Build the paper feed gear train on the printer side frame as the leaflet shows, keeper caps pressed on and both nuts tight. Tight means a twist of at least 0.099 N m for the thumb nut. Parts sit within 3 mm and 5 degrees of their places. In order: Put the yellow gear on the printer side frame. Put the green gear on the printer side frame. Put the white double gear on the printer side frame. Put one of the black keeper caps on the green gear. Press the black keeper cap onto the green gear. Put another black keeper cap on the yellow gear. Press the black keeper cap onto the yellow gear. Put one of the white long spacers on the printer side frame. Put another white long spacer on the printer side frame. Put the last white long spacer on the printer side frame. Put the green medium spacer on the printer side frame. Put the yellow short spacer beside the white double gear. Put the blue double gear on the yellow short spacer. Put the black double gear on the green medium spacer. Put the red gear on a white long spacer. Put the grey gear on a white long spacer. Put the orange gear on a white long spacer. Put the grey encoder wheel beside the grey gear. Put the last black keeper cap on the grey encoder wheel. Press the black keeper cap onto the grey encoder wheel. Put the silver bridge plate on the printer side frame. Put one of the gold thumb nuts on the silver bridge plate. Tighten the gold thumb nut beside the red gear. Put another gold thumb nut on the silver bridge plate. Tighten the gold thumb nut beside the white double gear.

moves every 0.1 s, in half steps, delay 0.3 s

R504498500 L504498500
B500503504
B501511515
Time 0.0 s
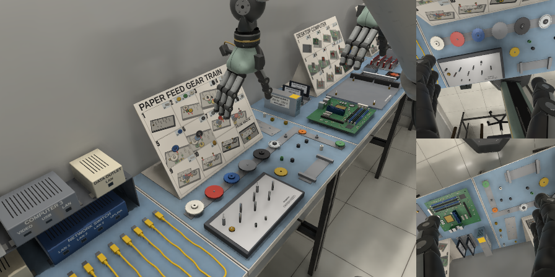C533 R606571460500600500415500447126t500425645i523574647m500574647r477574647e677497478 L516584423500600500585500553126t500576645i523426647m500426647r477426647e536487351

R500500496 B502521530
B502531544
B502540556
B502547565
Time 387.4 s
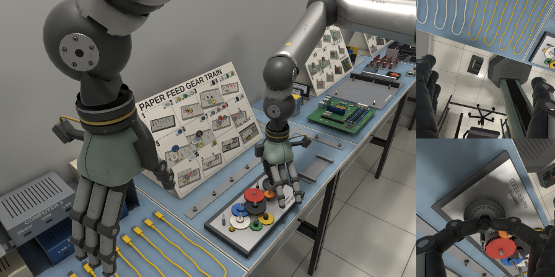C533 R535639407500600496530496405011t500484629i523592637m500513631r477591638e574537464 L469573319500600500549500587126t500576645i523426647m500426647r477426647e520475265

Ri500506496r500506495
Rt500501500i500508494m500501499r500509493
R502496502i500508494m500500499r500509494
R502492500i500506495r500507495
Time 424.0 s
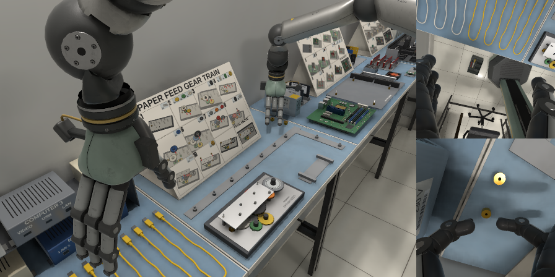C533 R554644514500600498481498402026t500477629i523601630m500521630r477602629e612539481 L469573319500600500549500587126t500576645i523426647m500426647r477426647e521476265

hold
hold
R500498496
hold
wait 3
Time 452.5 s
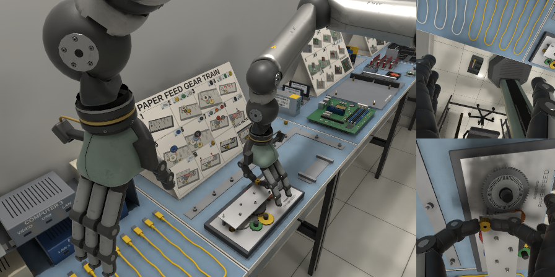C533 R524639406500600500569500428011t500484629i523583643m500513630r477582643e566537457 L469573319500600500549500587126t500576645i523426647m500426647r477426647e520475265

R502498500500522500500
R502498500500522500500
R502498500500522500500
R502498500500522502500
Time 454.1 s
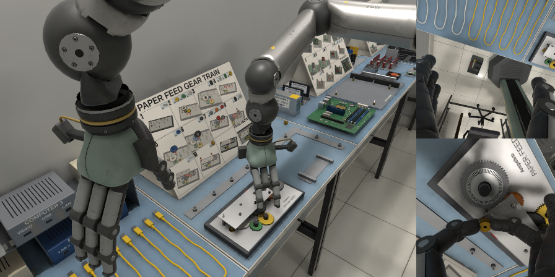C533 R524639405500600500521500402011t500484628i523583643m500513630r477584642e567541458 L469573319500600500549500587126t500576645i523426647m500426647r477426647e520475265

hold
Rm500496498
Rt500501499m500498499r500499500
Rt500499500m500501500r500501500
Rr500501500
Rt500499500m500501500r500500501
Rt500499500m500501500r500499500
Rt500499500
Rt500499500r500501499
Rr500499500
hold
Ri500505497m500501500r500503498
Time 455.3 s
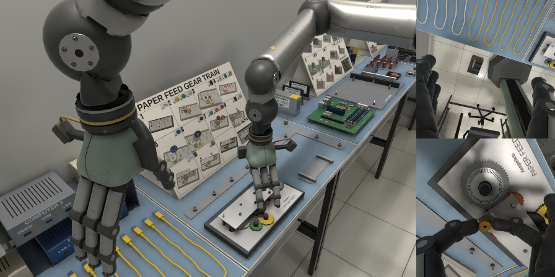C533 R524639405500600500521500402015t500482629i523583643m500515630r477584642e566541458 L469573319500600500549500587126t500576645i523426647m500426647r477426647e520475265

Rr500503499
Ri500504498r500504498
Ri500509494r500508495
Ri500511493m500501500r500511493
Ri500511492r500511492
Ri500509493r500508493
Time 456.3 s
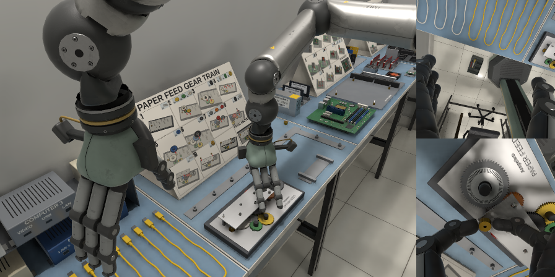C533 R524639405500600500521500402017t500482629i523598633m500516630r477598633e566541458 L469573319500600500549500587126t500576645i523426647m500426647r477426647e520475265

R502484500
R504488500500484500500r500503497
R502492500500464500500
R502498500500438500500e496484494
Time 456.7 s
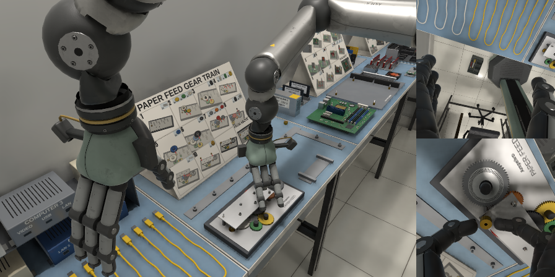C533 R524637406500600500521500402020t500480628i523602630m500518630r477600632e567539458 L469573319500600500549500587126t500576645i523426647m500426647r477426647e520475265

R500498500500416500500e496478494
R502498502500404500500e496480492
R502498500500402500500e496480494
R502498500500400500500e496480494
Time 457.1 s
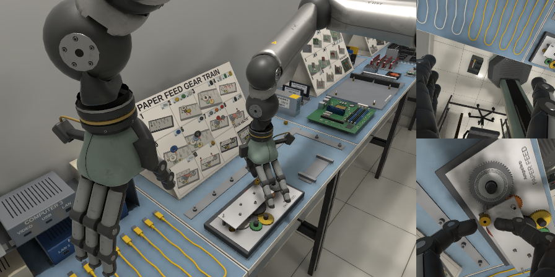C533 R524636405500600500546500411020t500480628i523602629m500518630r477602630e566536458 L469573319500600500549500587126t500576645i523426647m500426647r477426647e520475265

R502498502500400500500e498480494
R502500502500402500500e498482494
R504498502500402500500e498480492
R502498500500400500500e496478492
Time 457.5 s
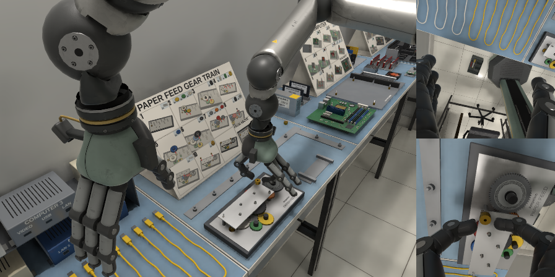C533 R524636405500600500593500464020t500480628i523602629m500518630r477602629e565532456 L469573319500600500549500587126t500576645i523426647m500426647r477426647e520475265

R502498500500400500500e496480492
R502498500500400500500e495478490
R502500500500402500500e497480490
R502498502500400500500e497478490
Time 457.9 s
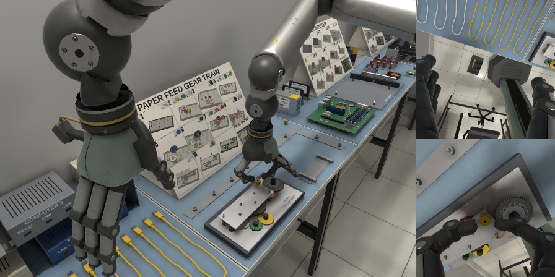C533 R524636406500600500589500545020t500480628i523602629m500518630r477602629e564526454 L469573319500600500549500587126t500576645i523426647m500426647r477426647e520475265

R502498502500400500500e497478490
R502498502498400500500e495478488
R502500502500402500500
R500498500500402500500
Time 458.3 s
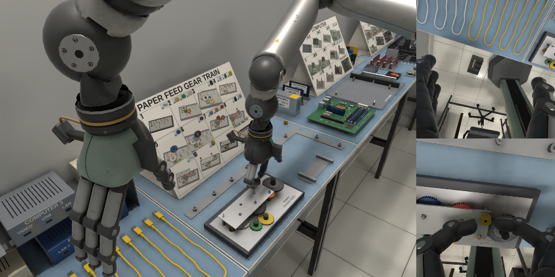C533 R523636406500600501535499594020t500480628i523602629m500518630r477602629e564521452 L469573319500600500549500587126t500576645i523426647m500426647r477426647e521475265

R502498500500402500500
R502496502500414500500
R504498502500436500500
R502502500498462500500
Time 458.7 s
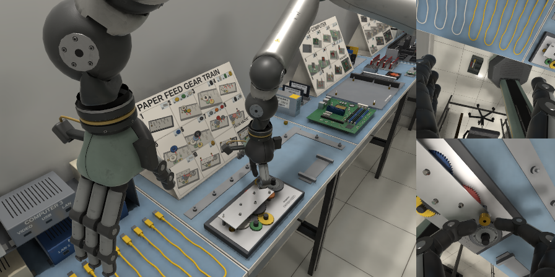C533 R523636406500600500472500596020t500480628i523602629m500518630r477602629e563518449 L469573319500600500549500587126t500576645i523426647m500426647r477426647e520475265

R502508502
R502512502500498500500
R504512500
R504508500
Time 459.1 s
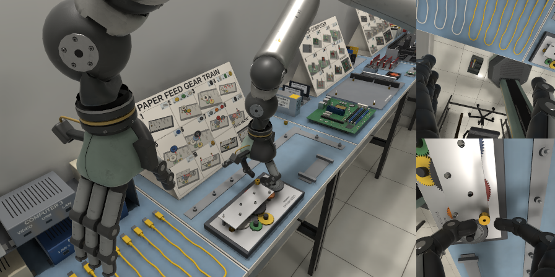C533 R523636406500600500429500571020t500480628i523602629m500518630r477602629e562515447 L469573319500600500549500587126t500576645i523426647m500426647r477426647e520475265

R504504500
hold
hold
R500500500t500501500m500499500
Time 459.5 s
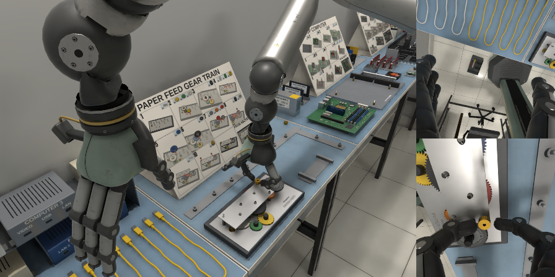C533 R524638406500600500429500570020t500480628i523602629m500518630r477602629e561517447 L469573319500600500549500587126t500576645i523426647m500426647r477426647e520475265

Rt500504500m500496500
Rt500505500m500495500
Rm500495500
R502498500t500499500m500495500
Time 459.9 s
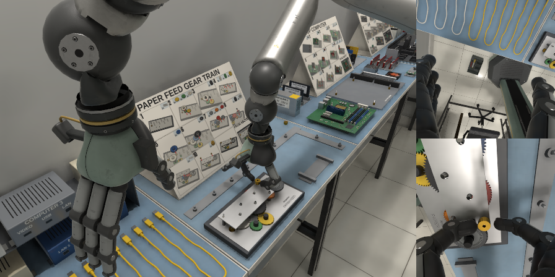C533 R523639406500600500429500570020t500480628i523602629m500518630r477602629e561517447 L469573319500600500549500587126t500576645i523426647m500426647r477426647e520475265

R500498500500504502500m500495500
R500498502500520500500t500500499i500499501m500498498r500499501
R502500502500540500500t500503499i500495505m500498498r500495504
R504500500500564500500t500503499i500494505m500499498r500494505
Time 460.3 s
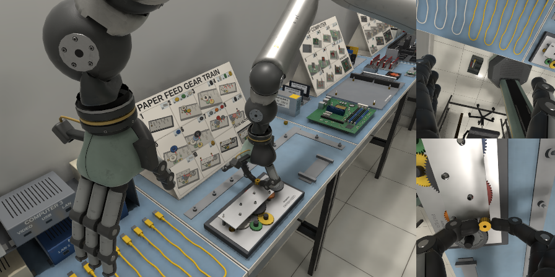C533 R523639406500600500429500570013t500482629i523602629m500513631r477602629e561517447 L469573319500600500549500587126t500576645i523426647m500426647r477426647e520475265

R504498502500584500500t500504499i500494505m500498499r500494505e505516512
R504498502500592500500i500496503m500497499r500494504
R506498502500594500500i500496503r500494504
R504498502500594502500i500496503
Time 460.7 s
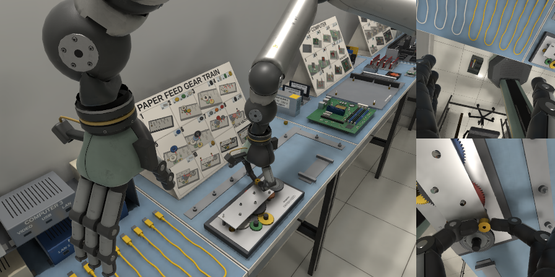C533 R523639406500600500459500591013t500483629i523598633m500513630r477598633e562519449 L469573319500600500549500587126t500576645i523426647m500426647r477426647e520475265

R504498500500596500500i500496503m500497499r500497503
R504498500500594500500i500496503m500496499r500497503
R504500500500590500500i500497502r500496503e502518508
R504498500500576500500t500503498m500496498r500499501
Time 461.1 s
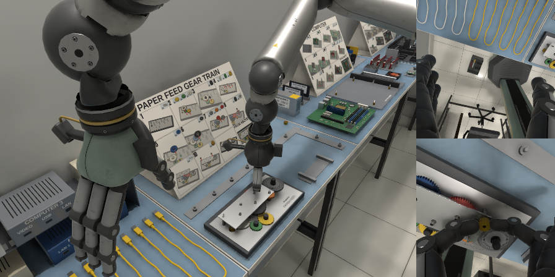C533 R524639406500600500528500596011t500483629i523594636m500512630r477592637e563523452 L469573319500600500549500587126t500576645i523426647m500426647r477426647e520475265

R504498500500554500500
R502500500500530500500i500498501r500501499
Rt500503499m500497499r500503498
Rt500502499r500504497
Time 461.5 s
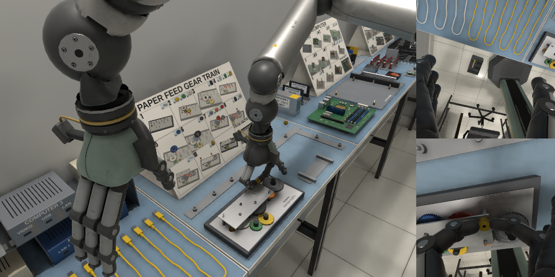C533 R524639406500600500580500560011t500483629i523590639m500512630r477591639e564528454 L469573319500600500549500587126t500576645i523426647m500426647r477426647e520475265

R504498500i500501499r500502498
Ri500501499m500498499r500500499
Rt500501500m500499500r500499500
Rt500499500i500500501m500501500
hold
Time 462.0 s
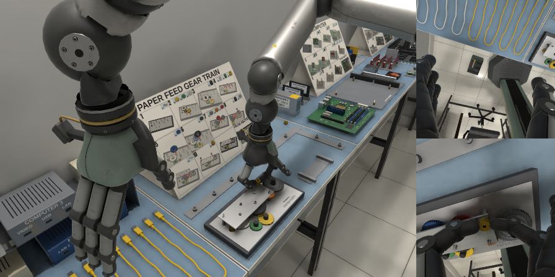C533 R524639406500600500582500557011t500483629i523588640m500512631r477592638e564528454 L469573319500600500549500587126t500576645i523426647m500426647r477426647e520475265

Rt500499500i500499501m500501500
Rt500499500i500499500m500501500
Rt500497500i500501499m500503500
Rt500495500i500503498m500504500
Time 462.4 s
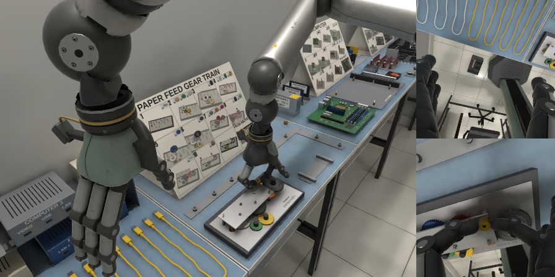C533 R524639406500600500582500557013t500482629i523590639m500513631r477588641e564528454 L469573319500600500549500587126t500576645i523426647m500426647r477426647e520475265

Ri500503498r500505497
Rt500499500i500506496m500503500r500508494
Rt500501500i500512491r500513490
Ri500511492r500511492
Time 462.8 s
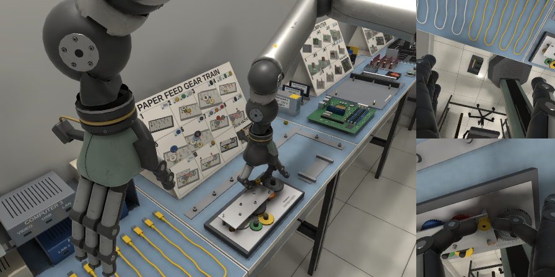C533 R524639406500600500582500557018t500480629i523586642m500515631r477587641e564528454 L469573319500600500549500587126t500576645i523426647m500426647r477426647e520475265

R502498500500496502500
R502498500500480500500r500504497
R502498502500460500500i500504497r500504496
R500498502500436500500i500504497
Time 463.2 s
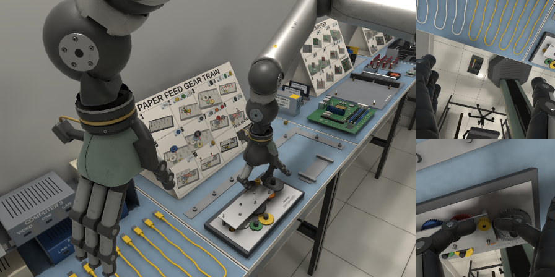C533 R524639406500600500582500557021t500479629i523594636m500518631r477597634e564528454 L469573319500600500549500587126t500576645i523426647m500426647r477426647e520475265

R500498500500418500500i500504497r500503497
R500498500500410500500i500504496e493476484
R500498500500404500500i500504496e493474484
R500498500500406500500i500503497e495478486
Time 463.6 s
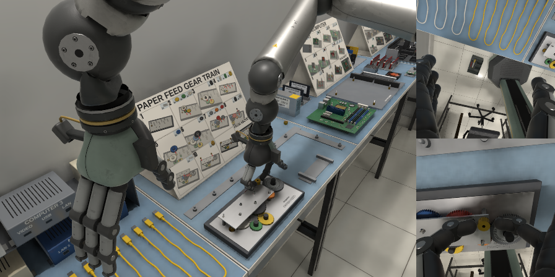C533 R524639406500600500562500578021t500479629i523598633m500518631r477599632e564527454 L469573319500600500549500587126t500576645i523426647m500426647r477426647e520475265

R500498500500408500500e495478486
R502500500500408500500r500504496e495480486
R502498500500410500500e493478484
R502498500500424500500
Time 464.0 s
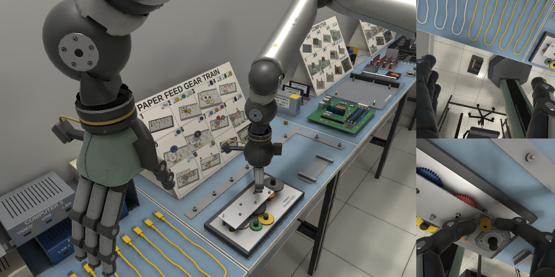C533 R523639406500600500497500600021t500479629i523602630m500518631r477599632e562522450 L469573319500600500549500587126t500576645i523426647m500426647r477426647e521475265

R500496500498446500500
R502500502500470500500
hold
R504498500
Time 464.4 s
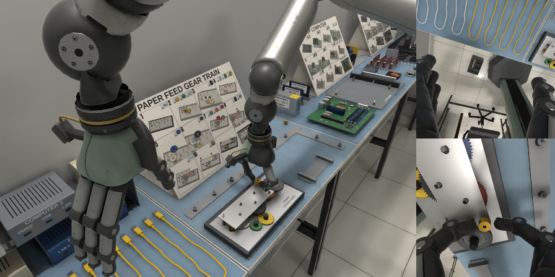C533 R523638405500600501438500579021t500479629i523602629m500518631r477599632e561517447 L469573319500600500549500587126t500576645i523426647m500426647r477426647e520475265

hold
Rt500502500m500498500r500503497
Rt500505500m500495500
R502500500m500495500
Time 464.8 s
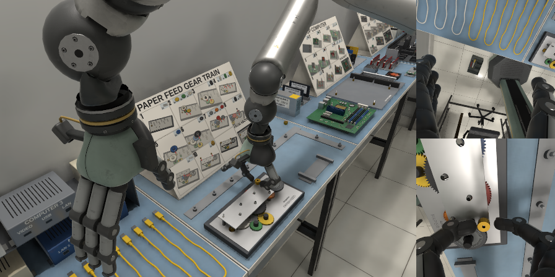C533 R523639406500600501428500570021t500479629i523602629m500518631r477599632e561516446 L469573319500600500549500587126t500576645i523426647m500426647r477426647e520475265

Rt500504500m500495500
Rt500499500m500494500
Rm500499500
Rt500501499i500498502m500497498r500503497
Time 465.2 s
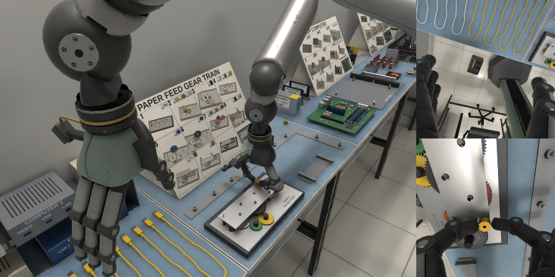C533 R523639405500600501429500570014t500483629i523602629m500514631r477599633e561516446 L469573319500600500549500587126t500576645i523426647m500426647r477426647e520475265

Rt500502498i500495504m500497497r500499500
Rt500504498i500494505m500495497r500498502
R504498500i500494505m500496498r500498502
R504498500498504500500t500503499i500494505
R504498500498520500500i500493505r500499500
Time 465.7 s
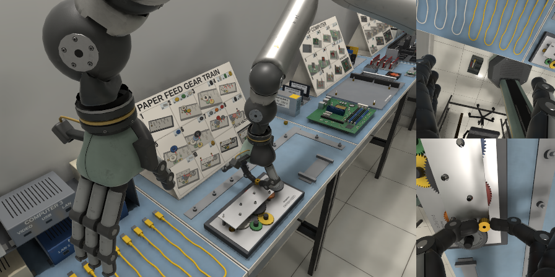C533 R523639405500600501429500570012t500483628i523598632m500512630r477595635e561516446 L469573319500600500549500587126t500576645i523426647m500426647r477426647e520475265

R504498502500540500500i500494504r500499501
R504498502500564500500r500499501
R504500502500584500500i500496502r500496502
R504500502500592502500i500496502r500499501
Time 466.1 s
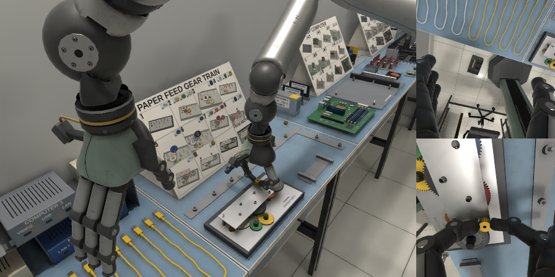C533 R523639405500600500436500577011t500483628i523592637m500512631r477594636e561517447 L469573319500600500549500587126t500576645i523426647m500426647r477426647e520475265

R506498502500592500500e505520512
R506498500500594500500r500498501e502518508
R504498500500594500500r500499500
R504498500500594500500
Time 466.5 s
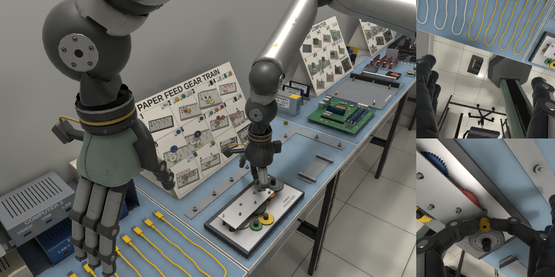C533 R524639406500600500502500600011t500483629i523587640m500512631r477593637e563522451 L469573319500600500549500587126t500576645i523426647m500426647r477426647e520475265

R504500500500590500500
R504500498500574500500
R502498500500554500500
R502498500500528500500
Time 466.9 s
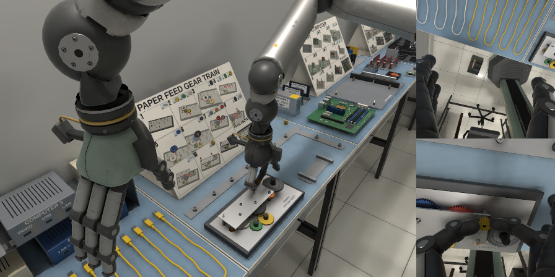C533 R524639406500600500559500581011t500483629i523587640m500512631r477588641e564526453 L469573319500600500549500587126t500576645i523426647m500426647r477426647e521475265

hold
hold
Rm500497499r500505497
Rt500501500m500499500r500502499
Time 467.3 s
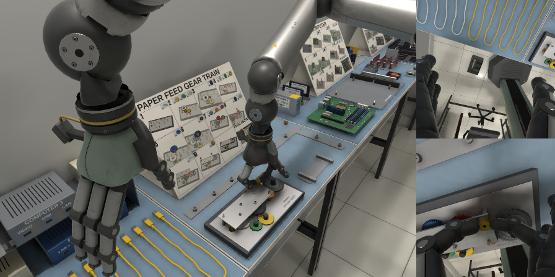C533 R524639406500600500582500557011t500483629i523587640m500512631r477588641e564529455 L469573319500600500549500587126t500576645i523426647m500426647r477426647e521475265

Rt500499500m500501500r500500501
hold
Rt500499500
Rt500498500m500501500r500501499
Rt500496500i500501499m500504500r500503498
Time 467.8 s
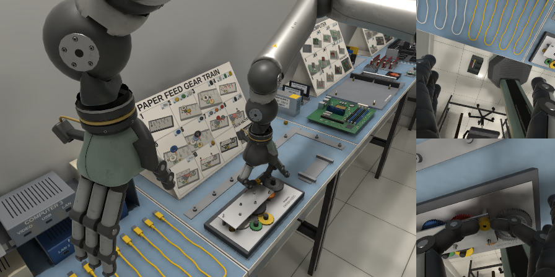C533 R524639406500600500582500557013t500483629i523587640m500513631r477588641e564529455 L469573319500600500549500587126t500576645i523426647m500426647r477426647e520475265

Rt500496500m500505500
Rt500498500i500504498r500507495
Ri500508495r500512492
R502498500500498500500i500509494r500510493
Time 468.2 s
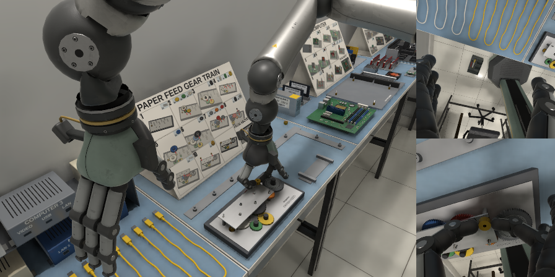C533 R524639406500600500582500557016t500481629i523586640m500515631r477584643e564529455 L469573319500600500549500587126t500576645i523426647m500426647r477426647e520475265

R502498500500482500500i500510493r500514489
R502498502500460502500i500508494r500510492
R502500502500436502500i500506495e495480490
R502500502502416500500r500507494
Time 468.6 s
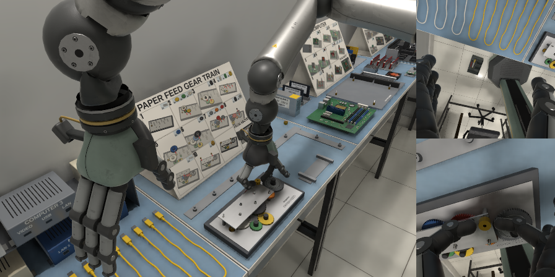C533 R524639405500600500582500558022t500479629i523593636m500519631r477591639e564529455 L469573319500600500549500587126t500576645i523426647m500426647r477426647e521475265

R500498500500406500500i500502498r500504496
R500498502500406500500t500501500r500504496
R502498502500408500500
R502498500500406500500r500502498
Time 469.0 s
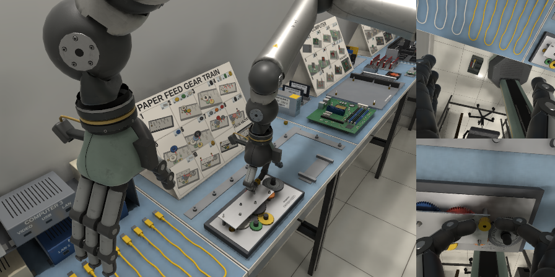C533 R524639406500600500549500587022t500479629i523601630m500519631r477599632e563525453 L469573319500600500549500587126t500576645i523426647m500426647r477426647e520475265

R500498500500404500500
R500498500500408500500e493476480
R502498498500426500500e495480482
R504498500500448500500r500503498e497488490
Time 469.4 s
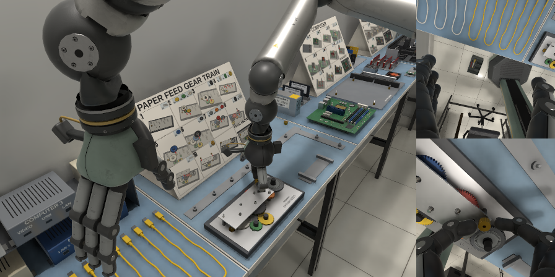C533 R523639406500600500472500596021t500480629i523602629m500519631r477599633e562520449 L469573319500600500549500587126t500576645i523426647m500426647r477426647e520475265

R504500500500472500500r500505496e498494496
Rr500504496
R502500502r500503497
Rr500502498
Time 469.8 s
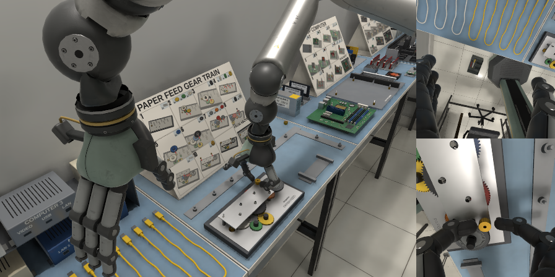C533 R523639405500600501430500571021t500480629i523602629m500519631r477599633e561516446 L469573319500600500549500587126t500576645i523426647m500426647r477426647e521475265

Rt500501500m500498499
Rt500505500m500495499
R500498502m500495500
Rm500495500
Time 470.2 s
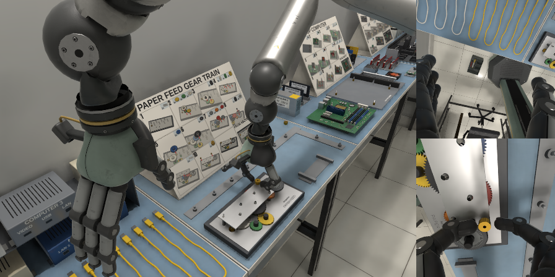C533 R523639406500600501429500570021t500480629i523602629m500519631r477600632e561516446 L469573319500600500549500587126t500576645i523426647m500426647r477426647e520475265

Rt500499500m500495500
Rt500498500m500495500
Rt500500499m500499500
Rt500503498i500498502m500498498r500501499
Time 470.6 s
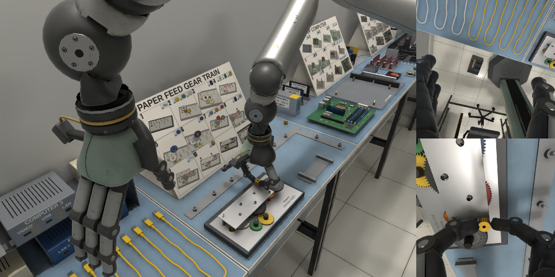C533 R523639406500600500429500570013t500483629i523602629m500514631r477600631e561516446 L469573319500600500549500587126t500576645i523426647m500426647r477426647e520475265

Ri500496504m500498498r500498502
Rt500504499i500494505m500497498r500496503
R502498500498502500500i500494505r500496503
R502498500498518500500i500494505r500496503
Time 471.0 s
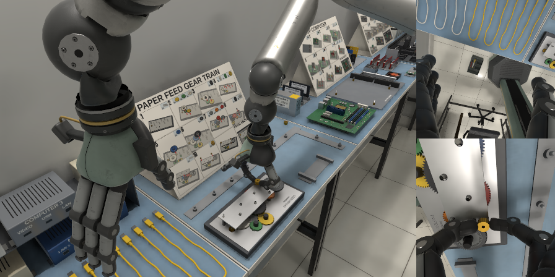C533 R523639406500600501429500570012t500482629i523602630m500512630r477600632e561516446 L469573319500600500549500587126t500576645i523426647m500426647r477426647e520475265

R502498502500540500500i500493505r500495504
R502498502500566500500r500495504
R504500502500584500500i500497502r500497502
R504498502500594500500i500497502r500500499
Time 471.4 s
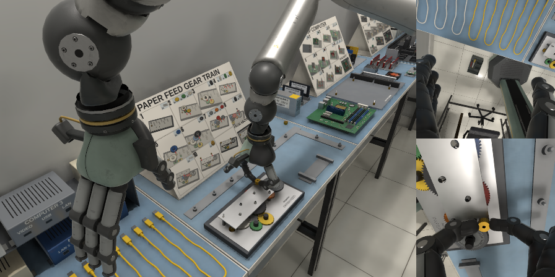C533 R523639406500600500436500577011t500483629i523595635m500512630r477595635e561517447 L469573319500600500549500587126t500576645i523426647m500426647r477426647e520475265

R504498502500594500500
R504500500500594500500e503520510
R504500500500594500500
R504498500500592500500
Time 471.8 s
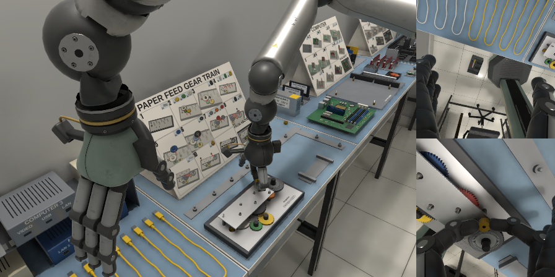C533 R523639406500600500493500600011t500483629i523590639m500512630r477589640e563521450 L469573319500600500549500587126t500576645i523426647m500426647r477426647e520475265

R504498500500592500500
R502498500500574500500
R502500500502554500500
R502498500502530500500
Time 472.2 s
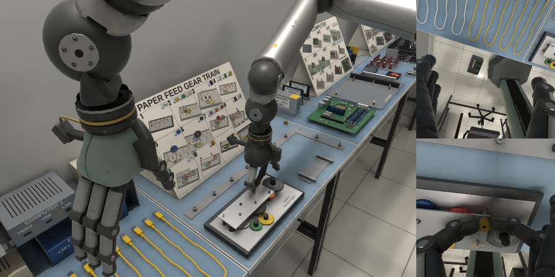C533 R524639406500600500559500581011t500483629i523589640m500512630r477589640e564526453 L469573319500600500549500587126t500576645i523426647m500426647r477426647e520475265

hold
hold
Rt500502499m500497499r500504497
Rt500501500m500499500r500501499
